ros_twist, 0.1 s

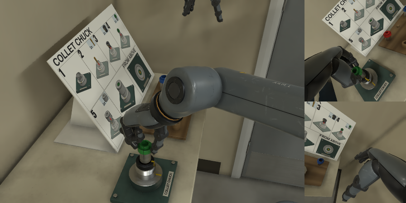R 606 -34 250, 0 0 -100, 100 0 0, 96, tips 17 -13 122, 29 106 124, 6 107 125, -18 107 121. L 492 457 128, 0 0 -100, -100 0 0, 26, tips 17 -26 123, 25 -68 124, 6 -68 124, -14 -43 56. Camera 212 841 588, 46 -67 -59, -83 -56 -1

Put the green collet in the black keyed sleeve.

right_twist: {linear: {x: 0.000, y: 0.000, z: 0.000}, angular: {x: 0.00, y: 0.00, z: 0.00}}
right_gripper: {position: 0.096}
right_thumb: {thumb_x: 0.000, thumb_y: 0.000, thumb_z: 0.000}
right_index: {index_x: 0.000, index_y: 0.000, index_z: 0.000}
right_middle: {middle_x: 0.000, middle_y: 0.000, middle_z: 0.000}
right_ring: {ring_x: 0.000, ring_y: 0.000, ring_z: 0.000}
left_twist: {linear: {x: 0.000, y: 0.000, z: 0.000}, angular: {x: 0.00, y: 0.00, z: 0.00}}
left_gripper: {position: 0.011}
left_thumb: {thumb_x: 0.000, thumb_y: 0.000, thumb_z: 0.000}
left_index: {index_x: 0.000, index_y: 0.000, index_z: 0.000}
left_middle: {middle_x: 0.000, middle_y: 0.000, middle_z: 0.000}
left_ring: {ring_x: 0.000, ring_y: 0.000, ring_z: 0.000}
